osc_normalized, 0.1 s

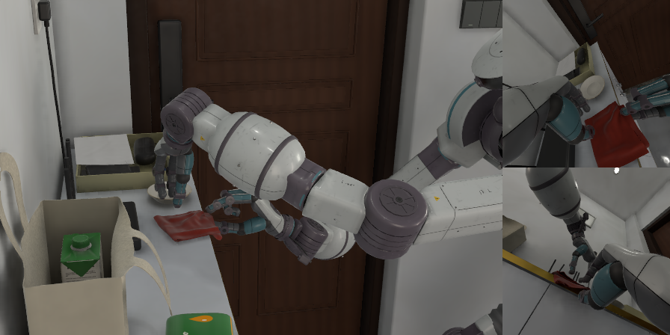R 840 -62 959, 99 5 -11, 11 -3 99, 10, tips 21 37 153, 24 79 155, 9 54 93. L 936 -50 1027, 7 2 -100, -27 96 1, 34, tips 21 -31 153, 30 -85 155, 6 -85 154. Camera 1044 1404 1679, -18 -91 -37, -98 19 1

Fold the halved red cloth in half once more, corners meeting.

[0.004, -0.010, -0.003, -0.010, -0.002, 0.015, 0.83, 0.000, 0.000, 0.000, 0.000, 0.000, 0.000, 0.000, 0.000, 0.000, 0.000, 0.001, 0.000, 0.000, 0.000, 0.000, 0.43, 0.000, 0.000, 0.000, 0.000, 0.000, 0.000, 0.000, 0.000, 0.000]
